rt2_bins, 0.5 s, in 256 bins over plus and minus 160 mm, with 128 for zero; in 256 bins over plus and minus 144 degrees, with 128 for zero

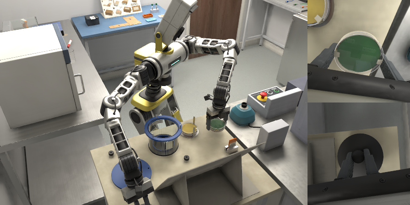R 471 -695 77, 47 -17 -87, -34 -94 0, 24. L 430 -63 58, 1 0 -100, 47 88 0, 91. Base. Camera 913 -1144 1061, -52 62 -59, 78 63 -3

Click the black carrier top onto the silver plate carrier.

0 128 128 133 128 128 128 222 128 128 135 128 128 127 58 128 128 128
